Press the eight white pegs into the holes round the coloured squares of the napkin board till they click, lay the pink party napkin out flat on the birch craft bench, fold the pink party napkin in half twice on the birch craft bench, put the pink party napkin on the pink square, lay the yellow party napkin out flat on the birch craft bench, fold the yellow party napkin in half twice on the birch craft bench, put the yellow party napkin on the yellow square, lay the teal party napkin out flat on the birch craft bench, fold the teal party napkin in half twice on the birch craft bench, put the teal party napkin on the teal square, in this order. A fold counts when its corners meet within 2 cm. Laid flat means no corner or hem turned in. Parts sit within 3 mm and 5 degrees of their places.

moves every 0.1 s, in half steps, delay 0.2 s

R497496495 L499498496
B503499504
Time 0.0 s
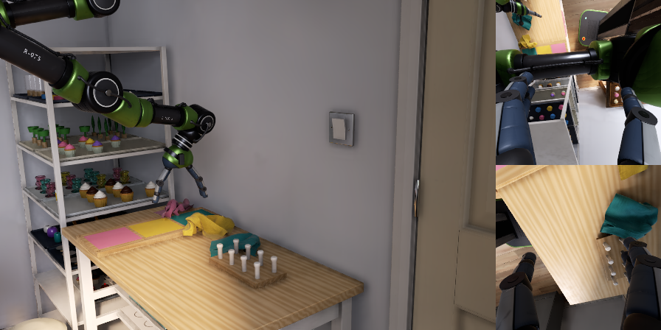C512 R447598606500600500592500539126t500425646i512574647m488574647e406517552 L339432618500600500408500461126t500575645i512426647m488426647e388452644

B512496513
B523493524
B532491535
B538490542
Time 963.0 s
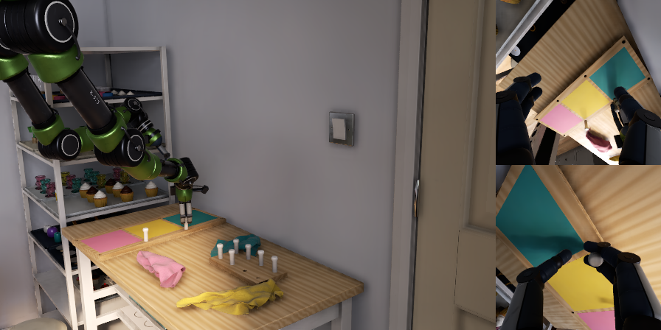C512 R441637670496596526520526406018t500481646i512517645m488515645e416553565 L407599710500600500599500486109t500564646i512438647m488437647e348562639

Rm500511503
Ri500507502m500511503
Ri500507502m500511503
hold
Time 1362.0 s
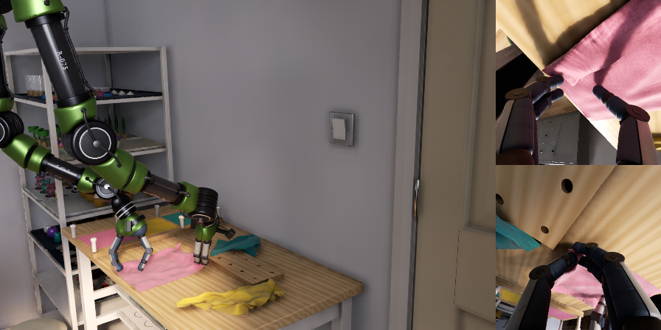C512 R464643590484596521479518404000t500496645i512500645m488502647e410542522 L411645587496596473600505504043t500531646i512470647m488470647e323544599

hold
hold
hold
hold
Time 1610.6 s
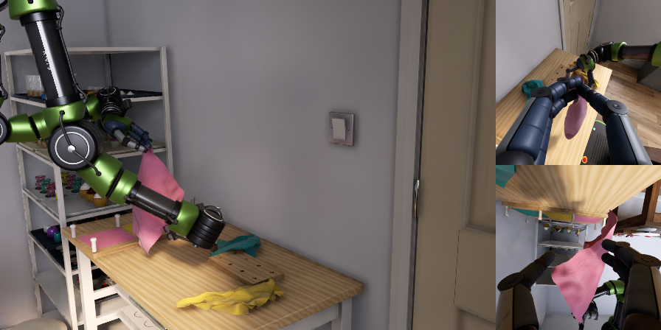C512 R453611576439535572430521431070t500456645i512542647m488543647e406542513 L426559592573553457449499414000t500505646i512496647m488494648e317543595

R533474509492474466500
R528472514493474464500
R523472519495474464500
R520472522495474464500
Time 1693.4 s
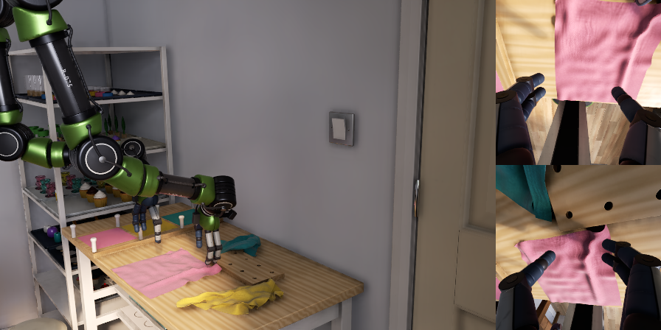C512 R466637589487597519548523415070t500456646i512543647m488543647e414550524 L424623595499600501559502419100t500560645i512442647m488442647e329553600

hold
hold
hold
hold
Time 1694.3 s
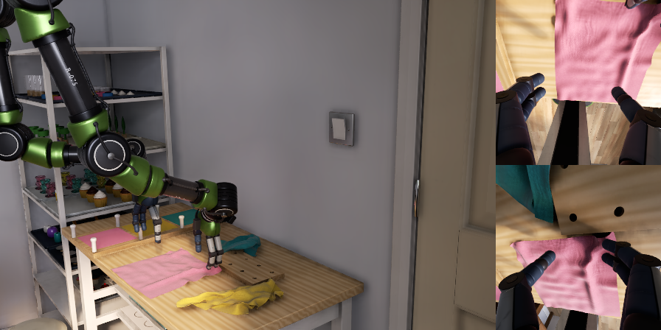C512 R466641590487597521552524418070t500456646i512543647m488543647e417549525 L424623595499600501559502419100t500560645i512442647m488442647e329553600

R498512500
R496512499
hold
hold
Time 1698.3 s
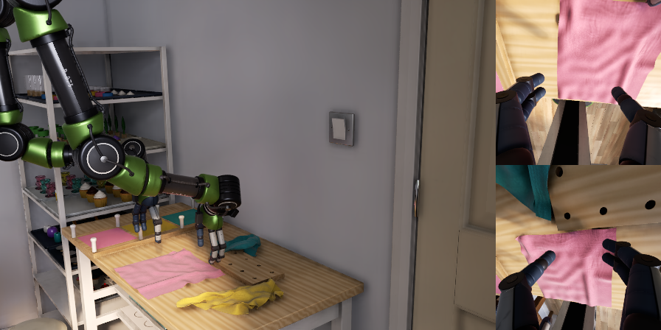C512 R468634586487597521553524419070t500456646i512544647m488544647e414550523 L424623595499600501559502419100t500560645i512442647m488442647e329553600

B462500500
B462500500
B472500500
hold
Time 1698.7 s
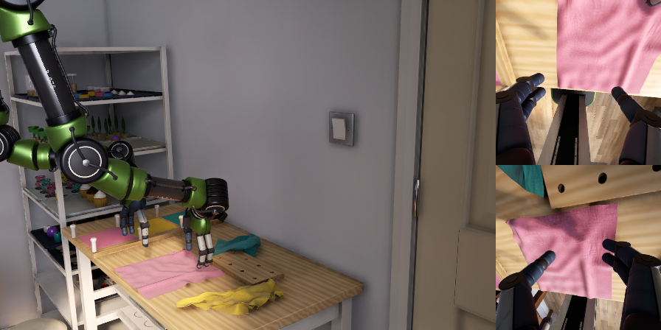C512 R458634579487597521553524419070t500456646i512543647m488544647e405550516 L414623588499600501559502419100t500560645i512442647m488442647e320553593

hold
hold
hold
hold
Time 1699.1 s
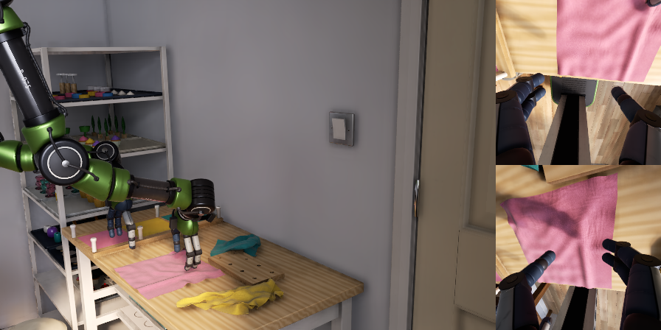C512 R453634575488597521553525419070t500456646i512543647m488544647e400550512 L409622584499600501559502419100t500560645i512442647m488442647e315553589

hold
hold
hold
hold
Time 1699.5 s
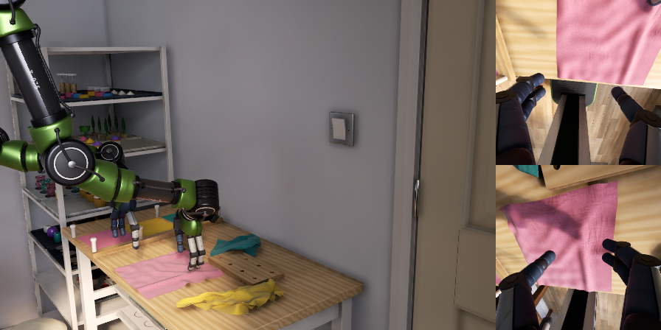C512 R454634576487597521553524419070t500456646i512543647m488544647e400550512 L410622584499600501559502419100t500560645i512442647m488442647e315553589

hold
hold
hold
hold
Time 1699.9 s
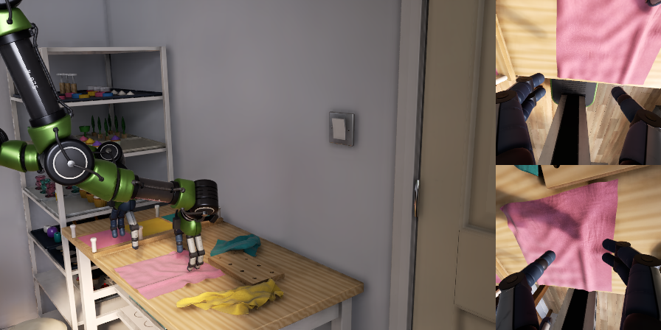C512 R454634576487597521553524419070t500456646i512543647m488544647e400550512 L410623585499600501559502419100t500560645i512442647m488442647e315553589

L496498497
R498498500 L501498496498500498500
L510498492497498495500
L518498483494496491500
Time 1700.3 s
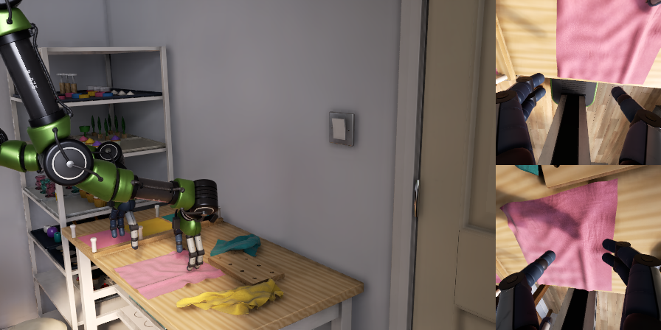C512 R454634576487597521553524419070t500456646i512543647m488544647e400550512 L410623584499600501559502419100t500560645i512442647m488442647e315553589

L524498472493492484500
L530494461490490480500
L538492452485486475500
L545486446482482470500
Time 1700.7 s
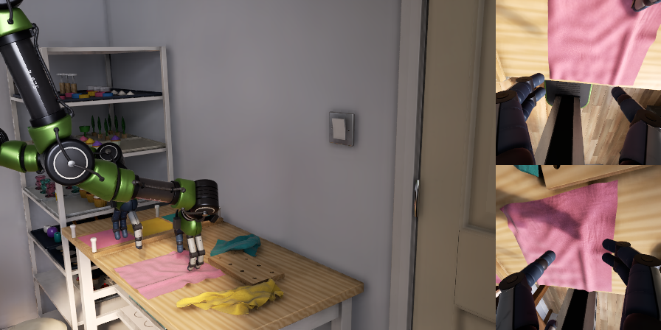C512 R454634576487597521553524419070t500456646i512543647m488544647e400550512 L414622581505600498561495421100t500560645i512442647m488442647e315553589

L548484444478476467500
L550478445476472465500
L551474449475466462500
L548470454473460462500
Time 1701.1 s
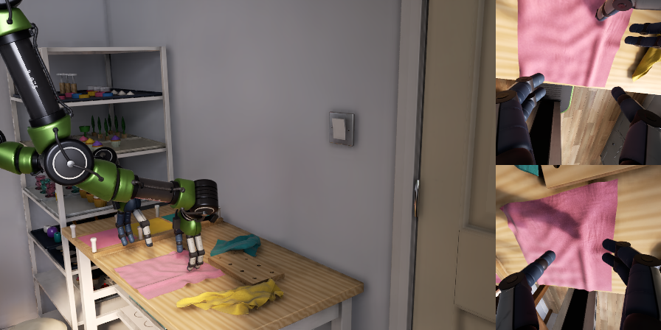C512 R454634576487597521553524419070t500456646i512543647m488544647e400550512 L422620572522597489567477430100t500560645i512442647m488442647e313553589

L542470463472456464500
L533472476472450468500
L524476491473446472500
L513482507472442476500
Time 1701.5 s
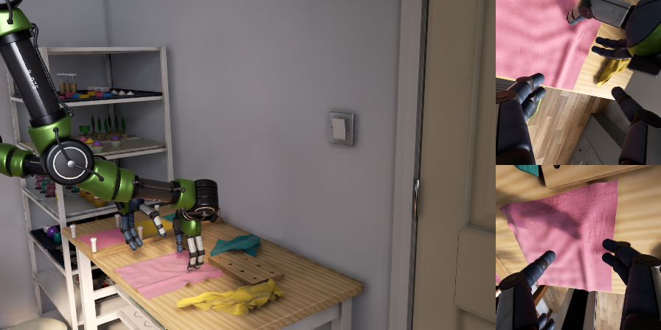C512 R454634576487597521553524419070t500456646i512543647m488544647e400550512 L431615565545588483574453452100t500560645i512442647m488442647e310553589

L498492520475438483500
L485502534478436487500
L471512541481434494500
L458522549484434499500
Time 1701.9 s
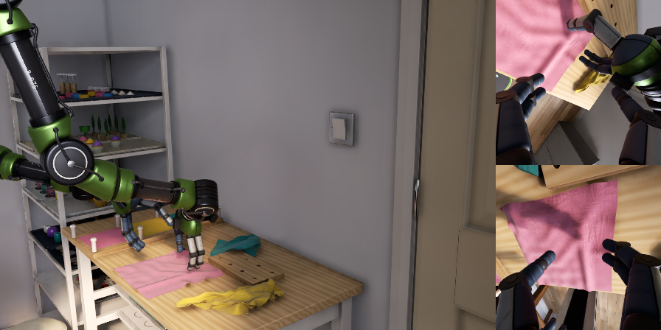C512 R454634576487597521553525419070t500456646i512543647m488544647e400550512 L434613566561579488577438486100t500560645i512442647m488442647e306553590

L446532555487436504500
L436538557491438506500
L426542557492442511500
L422542554495446513500
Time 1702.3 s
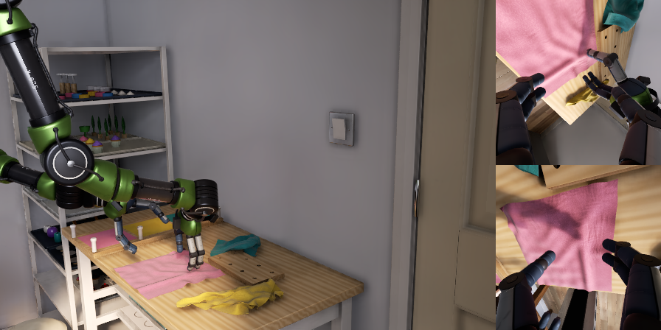C512 R454634576487597521553524419070t500456646i512543647m488544647e400550512 L427617575563578504576438521100t500560645i512442647m488442647e302553592

L421542550497450516500
L422538544501456516500
L426534536501462515500
L435526530501468515500
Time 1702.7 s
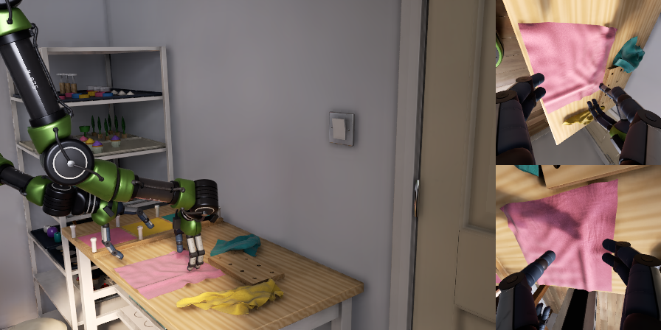C512 R454634576487597521553524419070t500456646i512543647m488544647e400550512 L414624584553582519569445546100t500560645i512442647m488442647e299552594

L447520522502474513500
L460514515502482509500
L474510509501490506500
hold
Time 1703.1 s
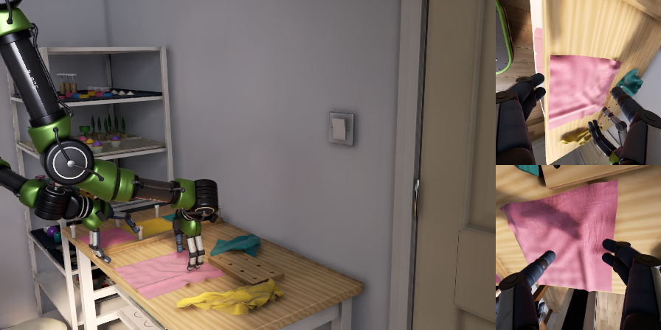C512 R454634576487597521553524419070t500456646i512543647m488544647e400550512 L403629589543586528564449558100t500560645i512442647m488442647e298552596

hold
L498500500500498500500
hold
hold
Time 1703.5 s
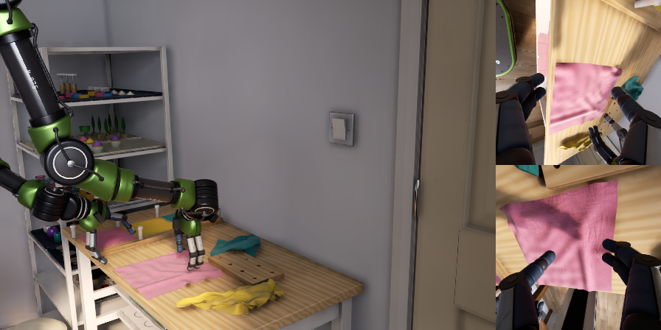C512 R454634576487597521553524419070t500456646i512543647m488544647e400550512 L401630590540587529563451560100t500560645i512442647m488442647e297552596

hold
L498498500
R497500505500504498500
R492504511502508498500
R488508518503516496500
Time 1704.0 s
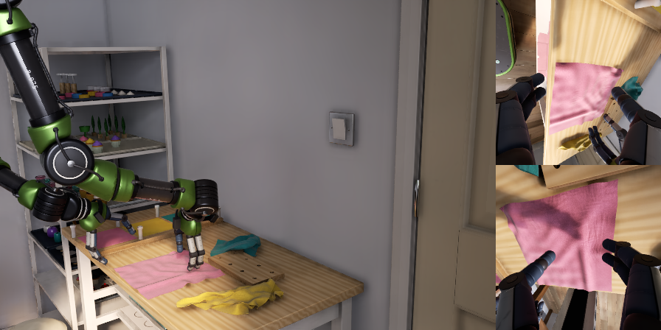C512 R454634576487597521553524418070t500456646i512543647m488544647e400550512 L401630590540587530563450560100t500560645i512442647m488442647e298552596

R483510523505522495500
R480512531505528493500
R475512534507536493500
R471512533509542494500
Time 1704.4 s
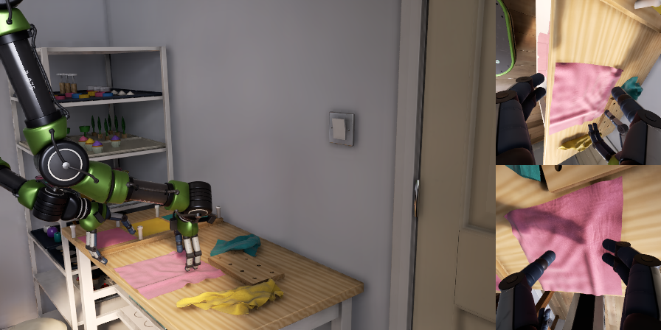C512 R452636579491597524545525414070t500456646i512543647m488544647e397551511 L401630590540587530563450560100t500560645i512442647m488442647e298552596

R467510530511548494500
R465508524511554494500
R464504515513558496500
R464500505515562497500
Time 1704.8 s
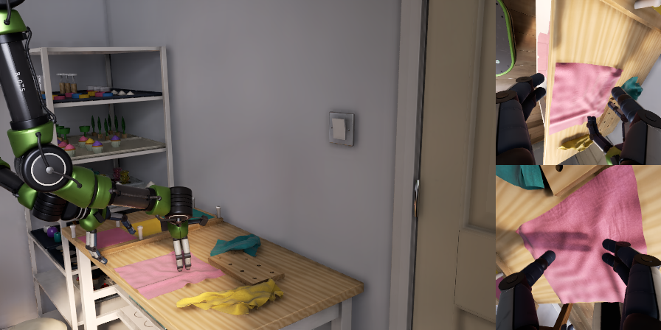C512 R448638585501596529524528407070t500456646i512543647m488544647e389552508 L401630590540587530563450560100t500560645i512442647m488442647e298552596

R463496493516566499500
R463492478518568502500
R464488464518570502500
R467486451518570503500
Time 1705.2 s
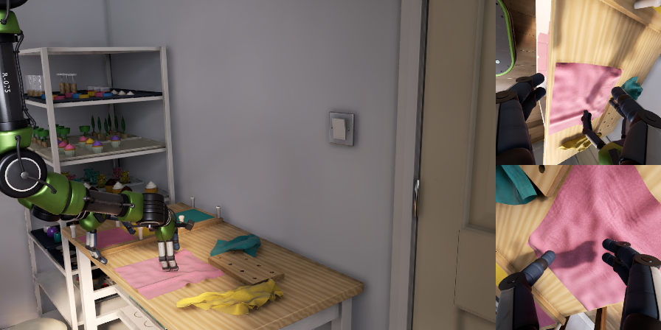C512 R442638586513593534490535407070t500456646i512543647m488544647e378553500 L401630590540587530563450560100t500560645i512442647m488442647e298552596

R469484439518568503500
R473482429518566503500
R475480422516564503500
R478480416514560503500
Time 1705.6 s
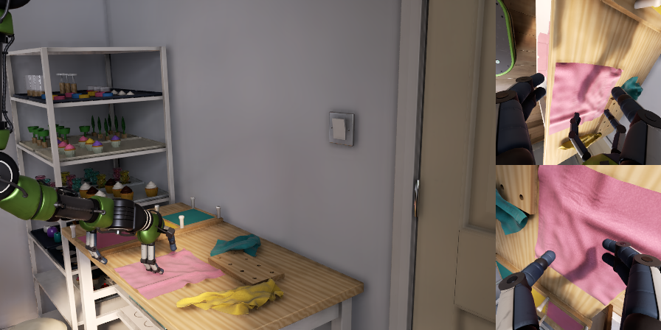C512 R437636578525590535454543422070t500456646i512543647m488544647e368552488 L401630590540587530563450560100t500560645i512442647m488442647e298552596

R480480415512556502500
R484482417510550502500
R487482424508544500500
R489484433506536499500
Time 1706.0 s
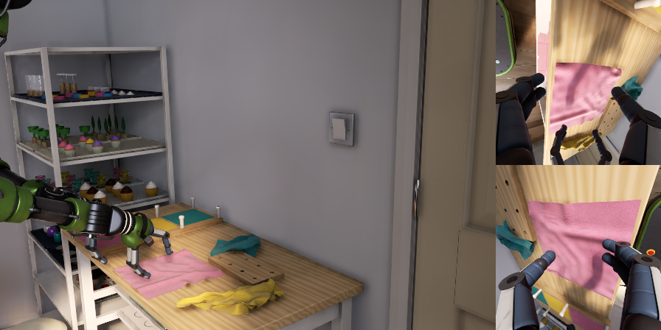C512 R434633564534588532430547446070t500456646i512543647m488544647e362548476 L401630590540587530563450560100t500560645i512442647m488442647e298552596

R491486443506530499500
R492490456504522501500
R496494471502516500500
hold
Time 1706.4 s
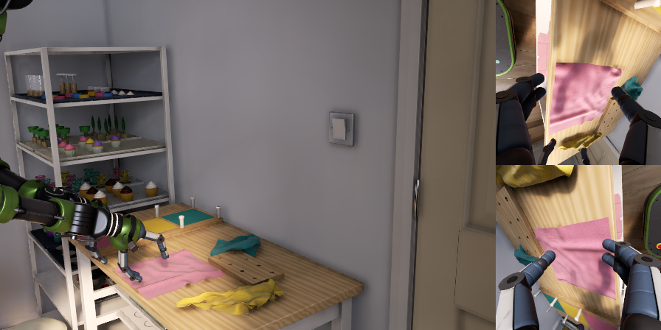C512 R432630553541587529420549464070t500456646i512543647m488544647e360545467 L401630590540587530563450560100t500560645i512442647m488442647e298552596

R497498493
hold
hold
R500500500
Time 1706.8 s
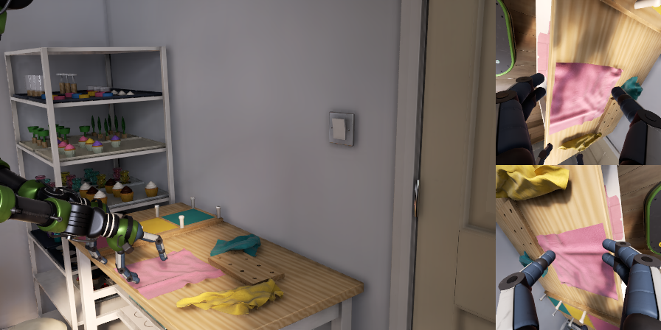C512 R432630550542587527419549469070t500456646i512543647m488544647e360544465 L401630590540587530563450560100t500560645i512442647m488442647e298552596

hold
Rt500505500i500496500m500496500 Lt500492500i500507500m500506500
R498504500 L498506498t500487500i500512500m500511500
R496510499i500495500m500495500 L498510498t500487500i500512500m500511500
R494512499t500504500i500495500m500495500 L498512498t500487500i500512500m500511500
R494514499t500503499i500498499m500498499 L498512498t500488500i500512500m500512500
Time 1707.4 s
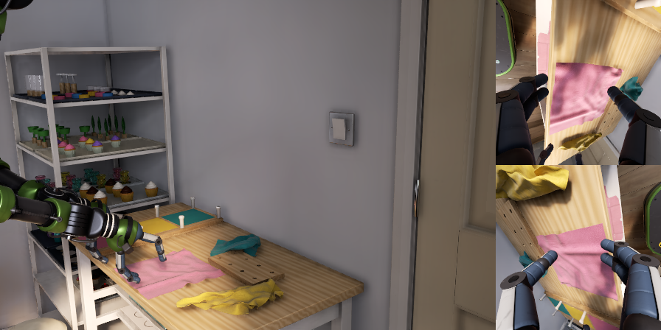C512 R432630550542587527419549469064t500460646i512541647m488541647e360544465 L401630590540587530563450560084t500551645i512450647m488449647e298552596

R494514499t500514497i500490498m500490498 L497512495t500494500i500505500m500511500
R494514499500500498500t500506499i500495499m500495499 L497512495t500495500i500505500m500505500
R495514497t500498500i500500501m500499500 L496512497t500499500i500501500m500501500
R495514497i500503501m500503501 L496512497t500491499i500507499m500505499
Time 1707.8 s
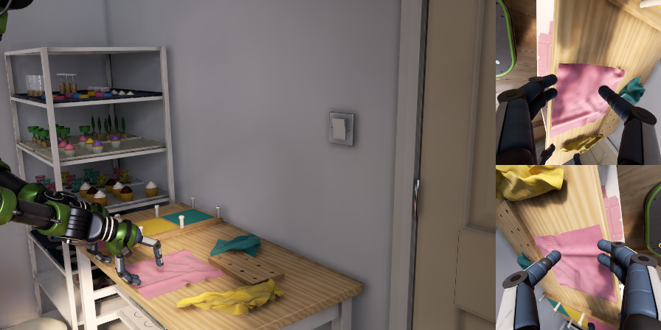C512 R431632550542587527419549469049t500468644i512534646m488534646e361544465 L400632589540587530563450560061t500539645i512461647m488462647e299552596

R495512497t500494501 L496514497t500499500i500501500m500501500
R495514497 L496514497t500491499i500507499m500508499
R495514497i500501500 L496514497t500503500i500499500m500499500
R494514499 L496514499502502500500m500499500
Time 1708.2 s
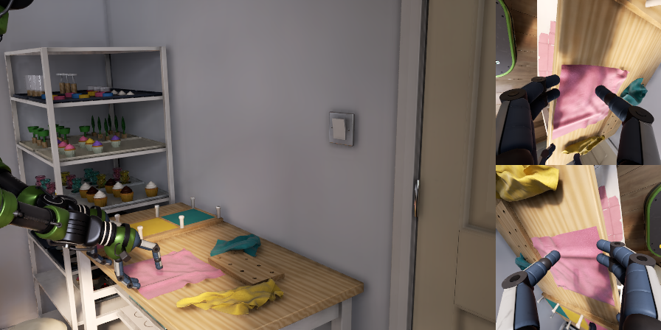C512 R430635549543586527419550469055t500463645i512535647m488535647e362545466 L400635589540587530563450560053t500535645i512465646m488464646e300552596

R494512499 L496514499t500505501
R496514499 L498514498
R496514499 L498514498500500500500
R496514499 L498514498
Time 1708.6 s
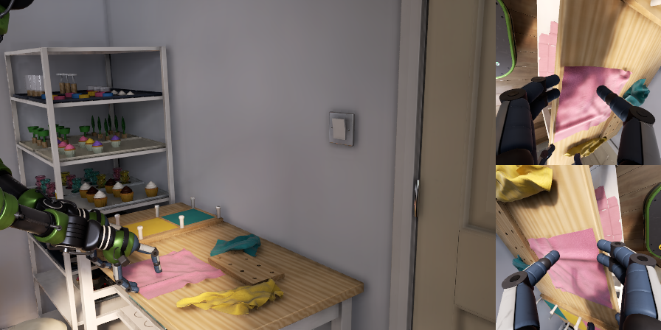C512 R430637549543586527419550469056t500463645i512536647m488535647e363545466 L400637589540586530563450559055t500537645i512464646m488465646e301552595

R496514499 L498514500
R496514499 L496514499
R496514499 L496514499
R496514499 L496514497
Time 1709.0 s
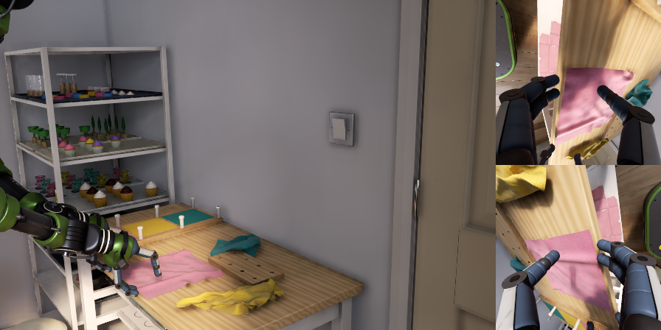C512 R429640549543586527419550469056t500463645i512536647m488535647e364546467 L400639588540586530563450559056t500537646i512464646m488464646e302552595

R496512501 L498514500
R498514502 L500514500
R498514502 L500514500
R500514500 L500514500
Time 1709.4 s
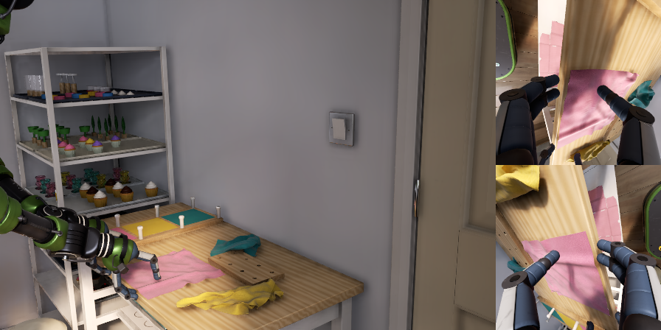C512 R429642549543586527419550469056t500463645i512536647m488535647e365546468 L399642588540586530563450559056t500537646i512464646m488464646e303553594

R500516500 L500514500
R498516500 L498514500
R498516500 L498514500
R498514500 L498514500
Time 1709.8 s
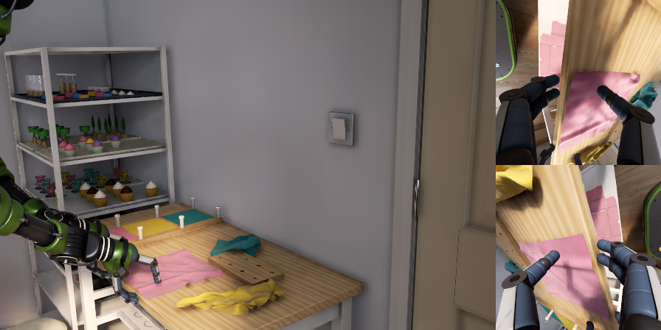C512 R429645549543586527419550469056t500463645i512536647m488535647e366547470 L399644588540586530563450559056t500537646i512464646m488464646e305553593

R500514502 L500514500
R502512502 L502514500
R502512502 L502514500
R500512500 L502512500
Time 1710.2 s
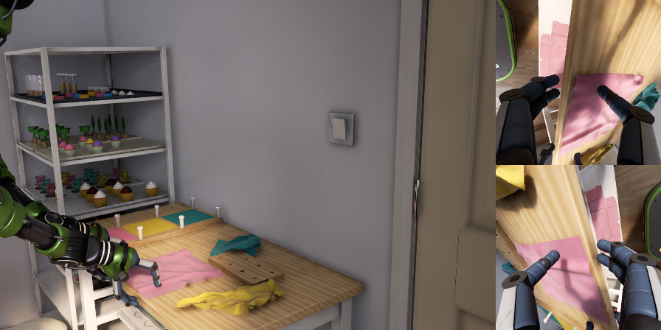C512 R429647549543586527419550469056t500463645i512536647m488535647e367548471 L399647588540586530563450559056t500537646i512464646m488464646e307553592

R500508500
hold
hold
hold
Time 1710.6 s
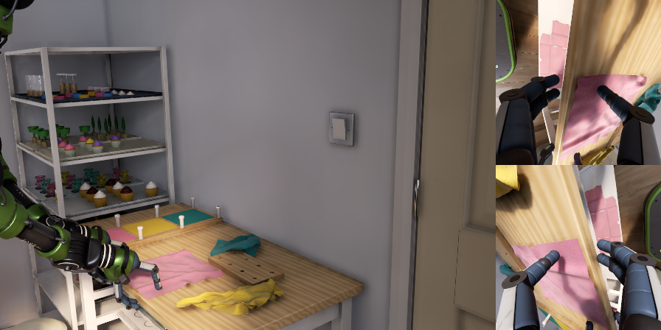C512 R429649549543586527419550469056t500463645i512536647m488535647e367548473 L400649588540586530563450559056t500537646i512464646m488464646e308553591

hold
hold
L500502502
hold
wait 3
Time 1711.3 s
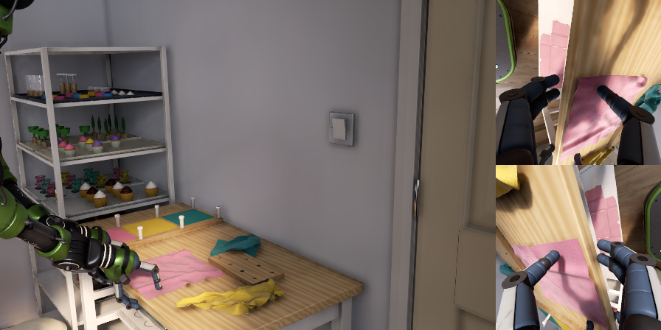C512 R429649549543586527419550469056t500463645i512536647m488535647e367548473 L400649588540586530563450559056t500537646i512464646m488464646e309553591

R500500502 L500500500
R500502502 L500502500
hold
R500502500 L500502500
R500502500 L500502500
R502502500 L502502500
R502502500
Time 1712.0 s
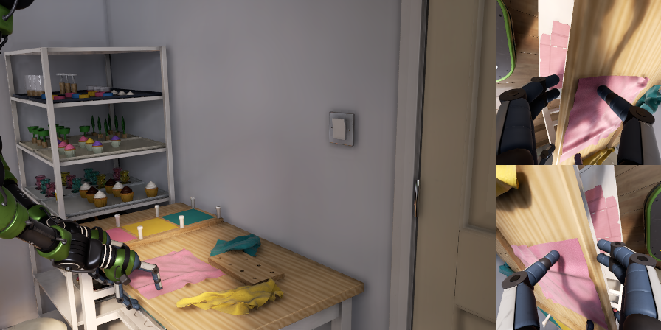C512 R429649550543586527419550469056t500463645i512536647m488535647e368548474 L400650588540587530563450559056t500537646i512464646m488464646e309553591

R500502500 L502502502
R500502500 L500502502
hold
hold
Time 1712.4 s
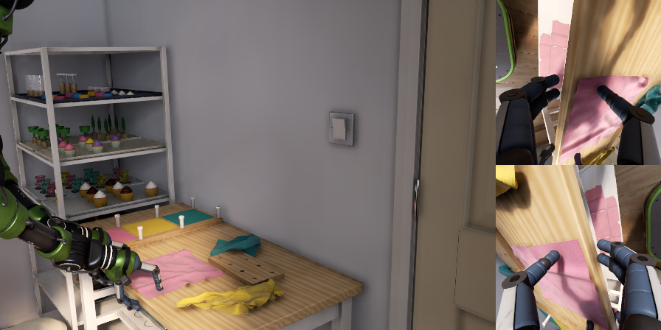C512 R429650550542586527419550469056t500463645i512536647m488536647e368549474 L400650589540587530563450559056t500537646i512464646m488464646e309553591

hold
R498500500 L498500498
R495504497 L495504495
R491508494 L491508494
hold
R495506497 L496506497
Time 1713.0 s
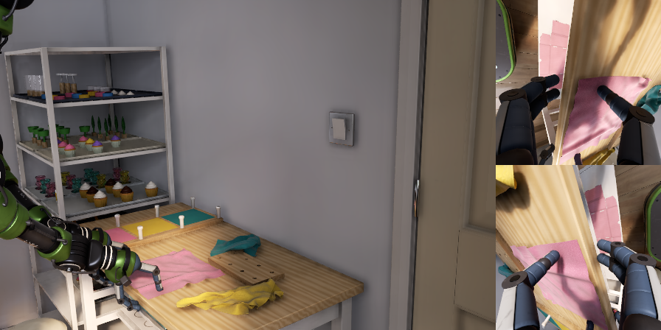C512 R429650550543586527419550469056t500463645i512536647m488536647e368549474 L400650588540586530563450559056t500537646i512464646m488464646e310553591

R498504500
R498504500t500501500 L498504500t500499500
Rt500502500
hold
